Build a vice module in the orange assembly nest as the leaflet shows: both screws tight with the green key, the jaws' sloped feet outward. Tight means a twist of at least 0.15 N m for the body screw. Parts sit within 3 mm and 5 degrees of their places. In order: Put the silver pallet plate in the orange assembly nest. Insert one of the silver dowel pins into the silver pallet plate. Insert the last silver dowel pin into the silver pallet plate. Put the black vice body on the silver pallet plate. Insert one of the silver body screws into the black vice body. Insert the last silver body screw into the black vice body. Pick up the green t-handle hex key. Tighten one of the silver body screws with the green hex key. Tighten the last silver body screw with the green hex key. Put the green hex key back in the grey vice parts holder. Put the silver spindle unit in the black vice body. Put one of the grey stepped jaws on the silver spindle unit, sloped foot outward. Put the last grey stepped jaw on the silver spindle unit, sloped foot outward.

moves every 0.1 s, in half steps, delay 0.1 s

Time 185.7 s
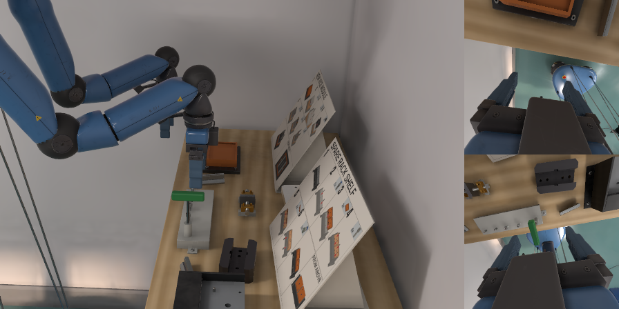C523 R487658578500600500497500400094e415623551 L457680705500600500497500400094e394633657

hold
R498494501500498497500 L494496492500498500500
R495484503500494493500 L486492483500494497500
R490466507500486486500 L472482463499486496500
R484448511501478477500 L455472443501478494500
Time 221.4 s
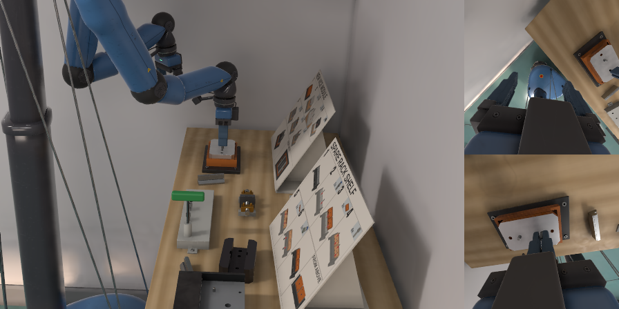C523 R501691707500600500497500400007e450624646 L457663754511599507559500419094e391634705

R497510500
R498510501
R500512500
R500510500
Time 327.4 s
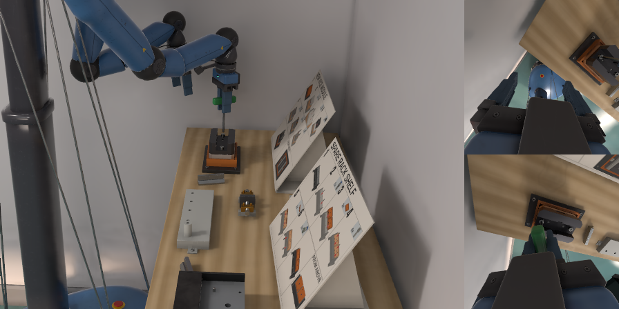C523 R501669725500600500553500415022e448614667 L465663758511599506544500410094e393634721

R498498501500384500500
R498500501499386498500
R500500500499386498500
R499500498500384500500
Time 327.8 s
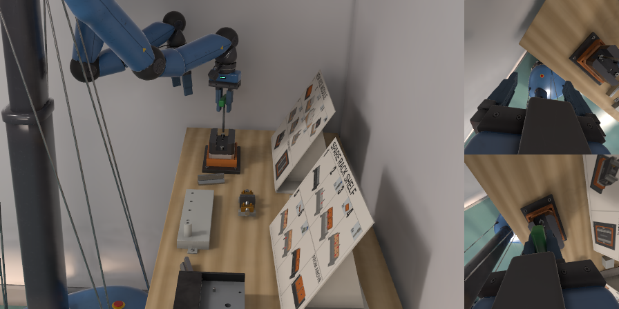C523 R501669726500600499600500497022e447614667 L465663758511599506544500410094e393634721

R499498498500386500500
R500498500500386500500
R500498500500386500500
R500500500500386500500
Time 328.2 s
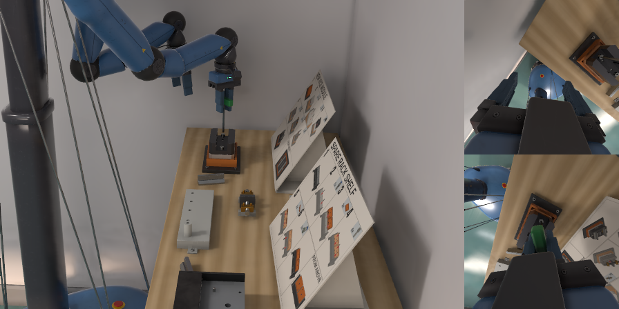C523 R501669726500600500566500575022e447614666 L465663758511599506544500410094e393634721

R500500500500386500500
R500498500500384500500
R499500498500384500500
R499502498500394500500
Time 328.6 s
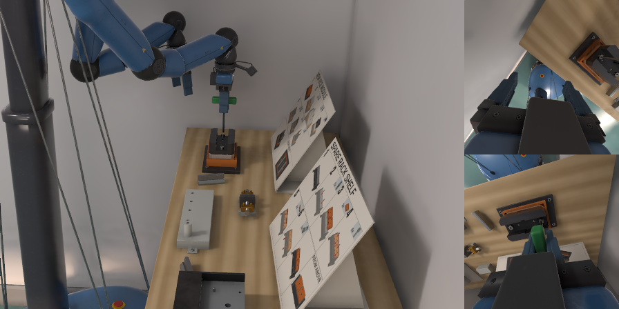C523 R501669725500600500496500600022e447614666 L465663758511599506544500410094e393634721

R500510500500434500500
R500516500
R500512500
R500504500500500500500
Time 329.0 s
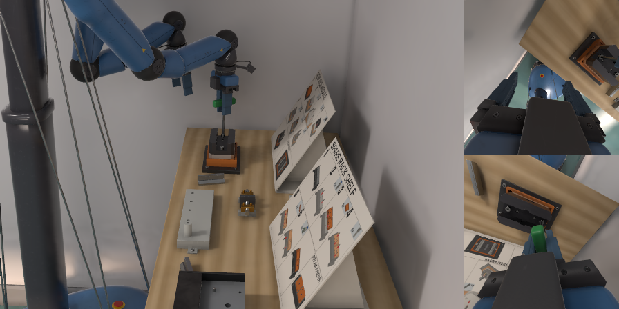C523 R501671725500600500448500585022e447614666 L465663758511599506544500410094e393634721

hold
hold
R500500500500548500500
R500500500500598500500
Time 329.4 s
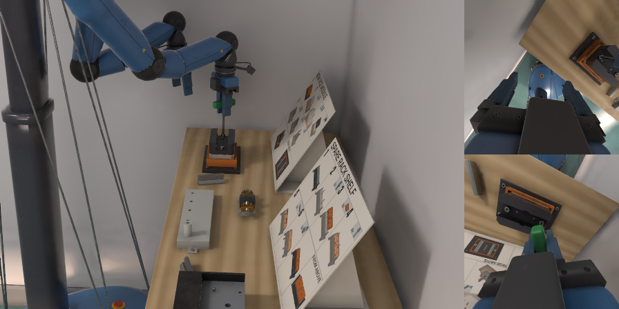C523 R501672725500600500452500587022e447614666 L465663758511599506544500410094e393634721

R500500500502614499500
R500500500502616499500
R500500500500616500500
R500500500500616500500
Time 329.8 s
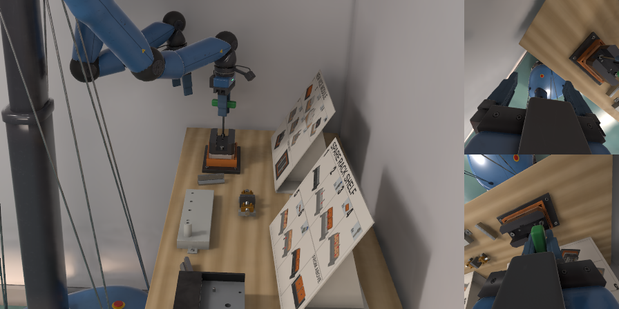C523 R501672725500600500535499594022e447615666 L465663758511599506544500410094e393634721

R500500500500616500500
R500500500500616500500
R500500500500616500500
R500500500500616500500
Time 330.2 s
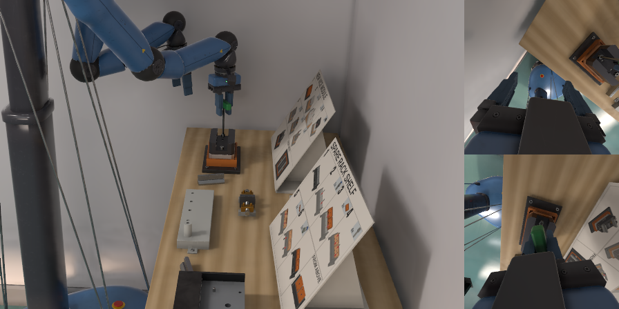C523 R501672725500600500595500532022e447615666 L465663758511599506544500410094e393634721

R500500500500616500500
R500500500500616500500
R502500499500616500500
R502500499500616500500
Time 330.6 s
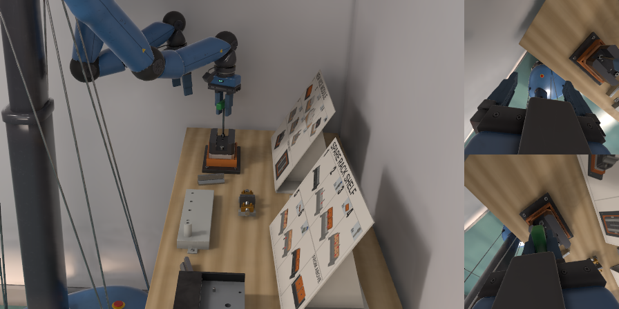C523 R501672726500600500585499447022e447614666 L465663758511599506544500410094e393634721

R502500499500616500500
R500500500500616500500
R500500500500616500500
R500500500500616500500
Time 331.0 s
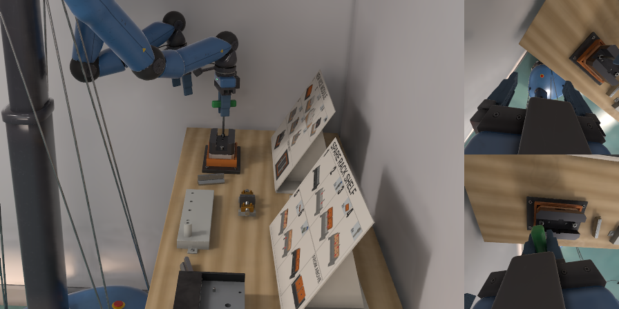C523 R501672726500600500502500400022e448614667 L465663758511599506544500410094e393634721

R500500500500616500500
R499500498500616500500
R499500498500616500500
R499500498500616500500
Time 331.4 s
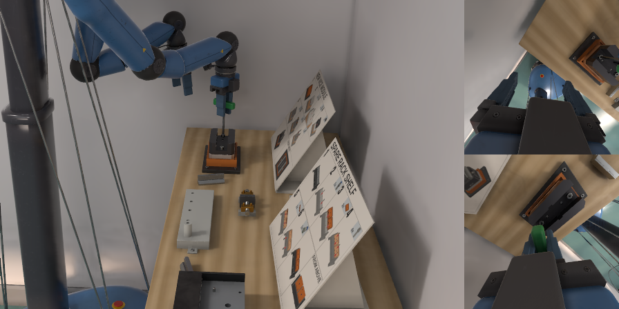C523 R501672725500600500432500427022e448614667 L465663758511599506544500410094e393634721

R500500500500616500500
R500500500500608500500
R500500500500568500500
hold
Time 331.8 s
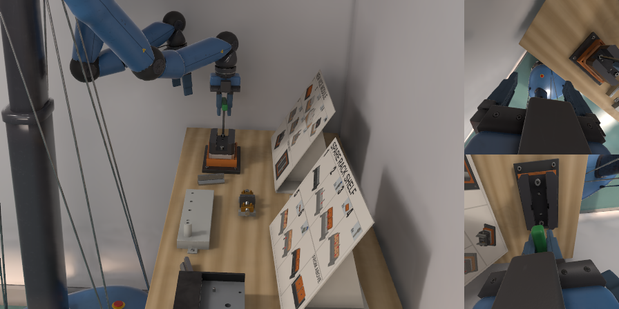C523 R501672725500600500400500499022e448614666 L465663758511599506544500410094e393634721

hold
R500500500500500500500
R500498500
R500490500500494500500
R500480500500480500500
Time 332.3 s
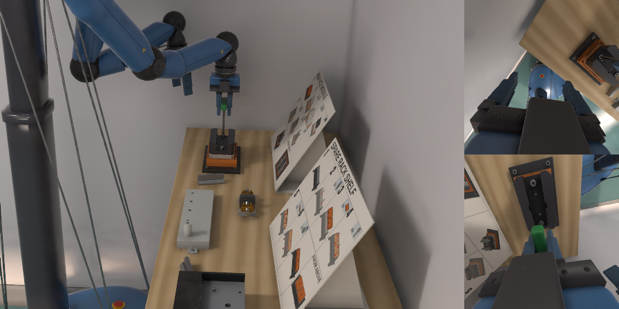C523 R501672725500600500400500503022e448614666 L465663758511599506544500410094e393634721

R500482500500442500500
R499492498500406500500
R499498498500388500500
R500500500500386500500
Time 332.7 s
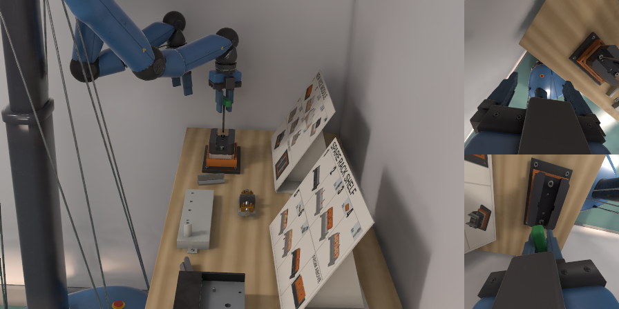C523 R501669725500600500412500453022e448614666 L465663758511599506544500410094e393634721

R500500500500386500500
R500500500500386500500
R500500500500384500500
R500498500500386500500
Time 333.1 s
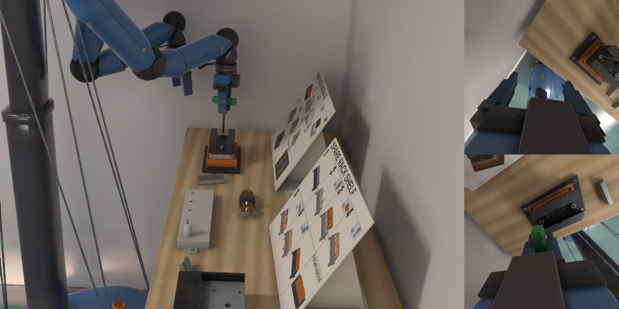C523 R501669725500600500480500402022e448614666 L465663758511599506544500410094e393634721

R498498501500386500500
R498498501500384500500
R500500500500386500500
R500500500500386500500
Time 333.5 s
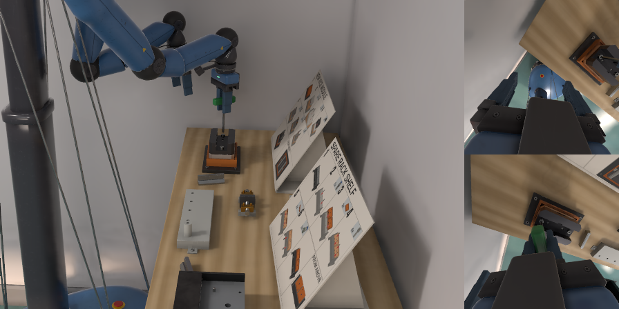C523 R501669725500600500562500422022e448614667 L465663758511599506544500410094e393634721

R500500500500384500500
R500498500500384500500
R500498500500386500500
R500498500502386499500
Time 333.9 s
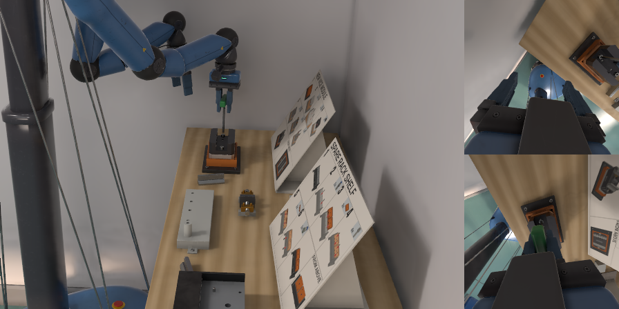C523 R501669726500600500600500508022e448614667 L465663758511599506544500410094e393634721

R500500500502386499500
R499500498499386498500
R499498498499386498500
R498498501500384500500
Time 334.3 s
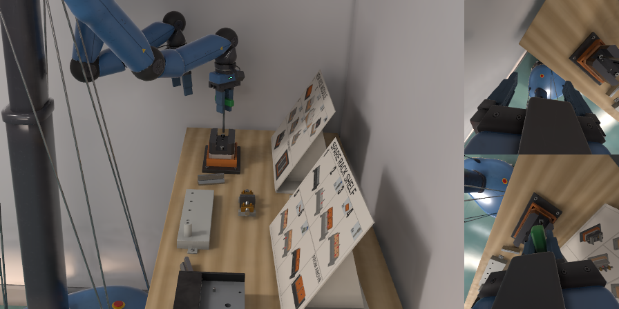C523 R501669725501600500567500574022e447614666 L465663758511599506544500410094e393634721

R498500501500384500500
R500500500500386500500
R500500500500386500500
R500502500500394500500
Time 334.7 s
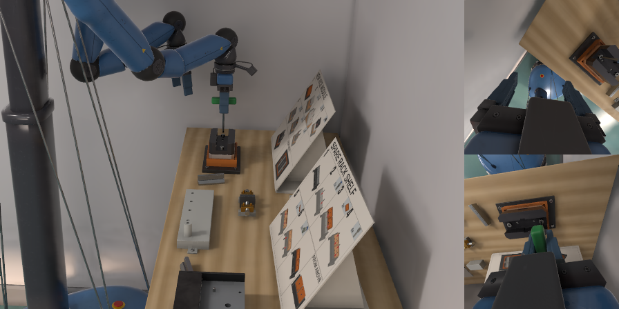C523 R501669726500600500485500599022e447615666 L465663758511599506544500410094e393634721

R499510498500434500500
R499516498500476500500
R499512498
R500504500
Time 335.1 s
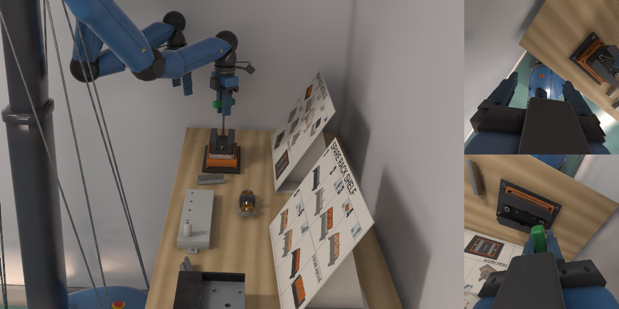C523 R501672725500600500447500585022e447615666 L465663758511599506544500410094e393634721

hold
hold
R500500500500548500500
R500500500500598500500
R500500500500614500500
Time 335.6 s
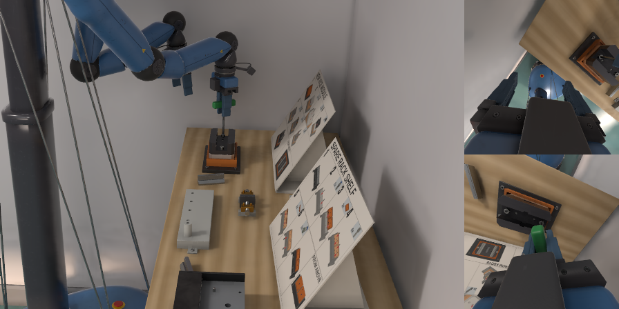C523 R501672725500600500460500592022e447615666 L465663758511599506544500410094e393634721

R500500500500616500500
R500500500500616500500
R500500500500616500500
R500500500500616500500
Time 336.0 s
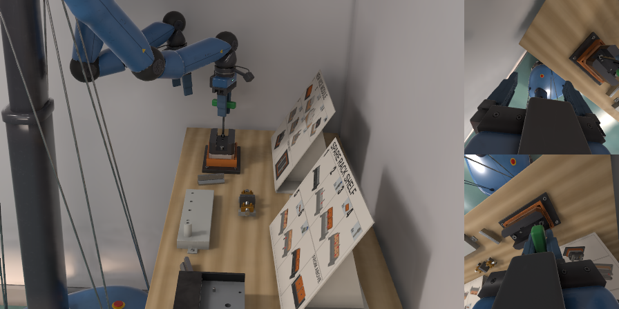C523 R501672725500600500545500589022e447615666 L465663758511599506544500410094e393634721

R500500500500618500500
R500500500500616500500
R500500500500616500500
R500500500500616500500
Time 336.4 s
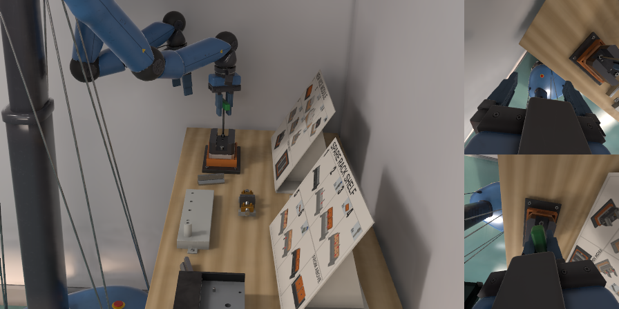C523 R501672725500600500598500522022e447615666 L465663758511599506544500410094e393634721

R500500500500616500500
R500500500500616500500
R500500500500616500500
R502500499500616500500
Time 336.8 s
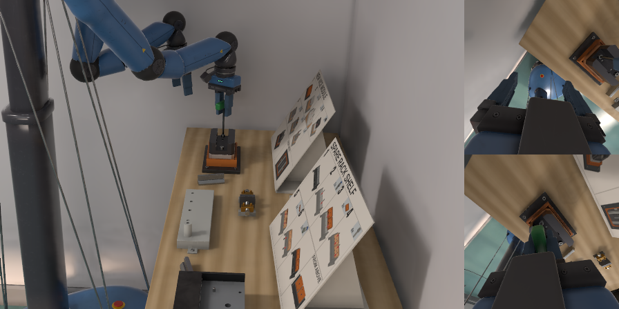C523 R501672726500600500579500438022e447614666 L465663758511599506544500410094e393634721

R502500499500616500500
R500500500500616500500
R500500500500616500500
R499500498500616500500
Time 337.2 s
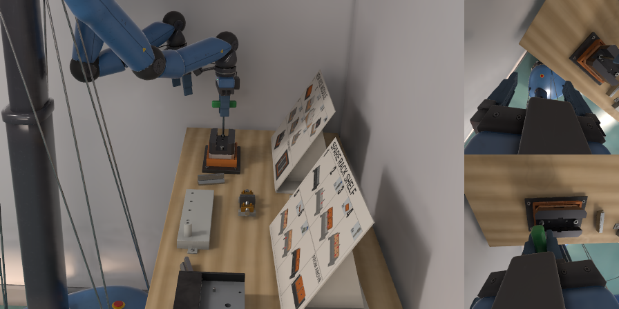C523 R501672726500600499491499400022e448614667 L465663758511599506544500410094e393634721

R499500498500616500500
R499500498500616500500
R500500500500616500500
R500500500500616500500
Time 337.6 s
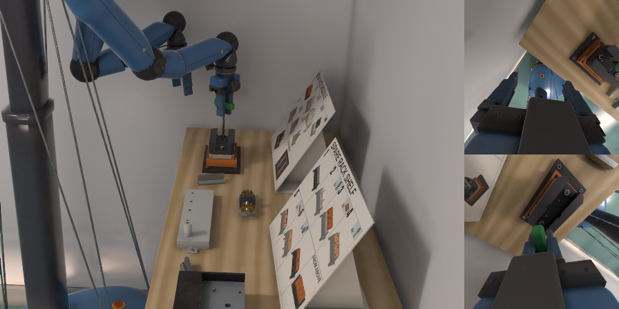C523 R501672725500600500424500435022e448614666 L465663758511599506544500410094e393634721

R500500500500608500500
R500500500500568500500
R500498500500524500500
hold
